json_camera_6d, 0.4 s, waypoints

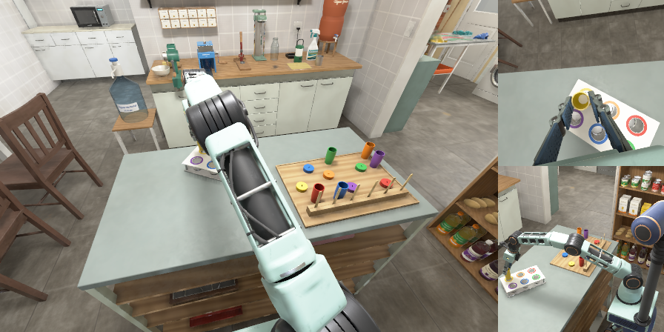R -205 -132 896, -15 46 87, 92 -27 29, 36. Base. Camera 643, 0 -74 -67
{"arm": {"position": [-0.205, -0.132, 0.896], "rotation": [-0.370, -0.845, 0.386, 0.917, -0.267, 0.295], "gripper": 0.036}, "base": [0.000, 0.000, 0.000]}

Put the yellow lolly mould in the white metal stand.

{"arm": {"position": [-0.201, -0.128, 0.904], "rotation": [-0.370, -0.841, 0.395, 0.917, -0.263, 0.298], "gripper": 0.028}, "base": [0.000, 0.000, 0.000]}
